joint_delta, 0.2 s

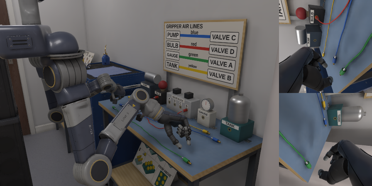R joints 71 24 -86 115 -25 -88 0, 449 -343 67, -1 -70 -71, 100 -1 0, 14, tips 15 26 124, 15 68 125, 6 43 74, -10 40 66, -22 39 60. L joints 32 12 -57 112 -41 -93 -1, 449 260 67, -1 71 -71, -100 -2 -1, 15, tips 15 -26 124, 15 -68 125, 6 -43 74, -10 -40 66, -22 -39 60. Torso joints 580. Base. Camera -54 -874 495, 49 82 -30, 86 -52 -2

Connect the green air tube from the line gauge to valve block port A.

R507496495498494499501501t500500500i500500500m500500500r500500500l500501500 L500496501500496495504499t500500500i500501500m500500500r500500500l500500500 B500500500
